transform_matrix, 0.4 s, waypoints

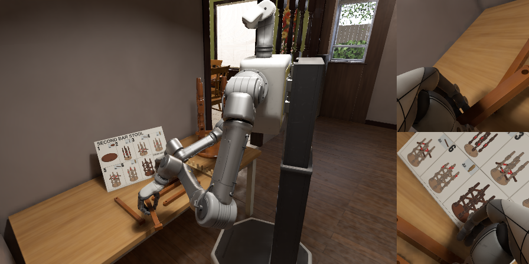R 603 3 656, 0 -1 -100, 96 -28 0, 34, tips 14 25 134, 25 76 135, 6 76 135, -11 77 131. L 460 329 703, 0 0 -100, -70 -72 0, 14, tips 16 -33 134, 25 -64 135, 6 -63 135, -12 -62 131. Base. Camera -100 979 1411, 39 -84 -39, -91 -41 -4
right matrix: 0.279 0.960 0.000 0.603 0.960 -0.279 -0.006 0.003 -0.006 0.002 -1.000 0.656; gripper: 0.034; thumb: 0.014 0.025 0.134; index: 0.025 0.076 0.135; middle: 0.006 0.076 0.135; ring: -0.011 0.077 0.131
left matrix: 0.717 -0.697 0.005 0.460 -0.697 -0.717 -0.002 0.329 0.005 -0.002 -1.000 0.703; gripper: 0.014; thumb: 0.016 -0.033 0.134; index: 0.025 -0.064 0.135; middle: 0.006 -0.063 0.135; ring: -0.012 -0.062 0.131
base: 0.000 0.000 0.000

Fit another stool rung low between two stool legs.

right matrix: 0.271 0.963 -0.001 0.606 0.963 -0.271 0.002 0.002 0.001 -0.001 -1.000 0.630; thumb: 0.015 0.025 0.134
left matrix: 0.717 -0.697 0.005 0.460 -0.697 -0.717 -0.002 0.329 0.004 -0.002 -1.000 0.703; gripper: 0.000; thumb: 0.014 -0.061 0.123; index: 0.023 -0.049 0.129; middle: 0.006 -0.056 0.132; ring: -0.011 -0.056 0.128
